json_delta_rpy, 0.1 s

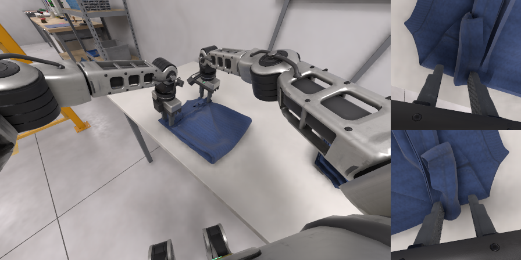R 671 -212 43, 20 -4 -98, 83 54 15, 36. L 545 -9 43, 13 8 -99, -84 -52 -15, 35. Base. Head -14 46. Camera 118 -20 404, 68 -17 -72, -25 -97 0

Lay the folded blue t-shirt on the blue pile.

{"right": {"position": {"x": 2.0, "y": 1.5, "z": 0.3}, "rotation": {"roll": 0.1, "pitch": -0.4, "yaw": -0.1}, "grip": 0.36}, "left": {"position": {"x": 2.1, "y": 1.2, "z": 0.4}, "rotation": {"roll": 0.1, "pitch": -0.5, "yaw": 0.0}, "grip": 0.35}}
